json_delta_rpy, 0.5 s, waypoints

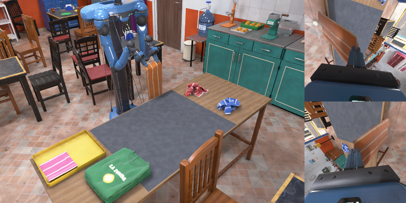R 484 -73 1123, 68 17 -71, -72 0 -69, 2. L 484 54 1123, 69 -18 -70, 72 -1 70, 2. Base. Camera 1931 -1208 1981, -64 53 -56, 65 76 -3

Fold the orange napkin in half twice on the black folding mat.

{"right": {"position": {"x": 0.0, "y": 0.0, "z": -30.0}, "rotation": {"roll": 0.0, "pitch": 2.1, "yaw": 0.0}, "grip": 0.00}, "left": {"position": {"x": 0.0, "y": 0.0, "z": -30.0}, "rotation": {"roll": 0.2, "pitch": 2.4, "yaw": 0.0}, "grip": 0.00}, "base": {"forward": 0.1, "left": 0.0, "turn_left": 0.0}}
